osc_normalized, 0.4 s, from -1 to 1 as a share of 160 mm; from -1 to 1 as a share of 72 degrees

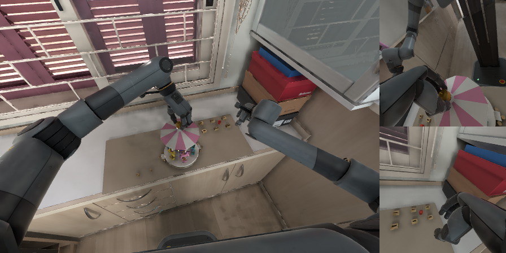R 582 -298 184, 17 26 -95, 84 -54 0, 34, tips 16 22 124, 26 72 125, 6 72 124, -13 40 66. L 538 -15 244, 0 1 -100, 69 72 1, 23, tips 16 -25 124, 25 -65 125, 6 -64 125, -13 -40 67. Base. Camera 127 -10 730, 63 -7 -78, -12 -99 0

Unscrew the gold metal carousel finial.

[0.000, 0.000, 0.000, 0.000, 0.000, 0.000, 0.29, 0.000, 0.000, 0.000, 0.000, 0.000, 0.000, 0.000, 0.000, 0.000, 0.000, 0.000, 0.000, -0.007, 0.002, -0.005, -0.001, -0.004, 0.655, 0.90, 0.008, -0.080, -0.016, -0.001, 0.015, -0.006, 0.000, 0.028, -0.014, 0.000, 0.000, -0.031, 0.000, 0.000, 0.000]
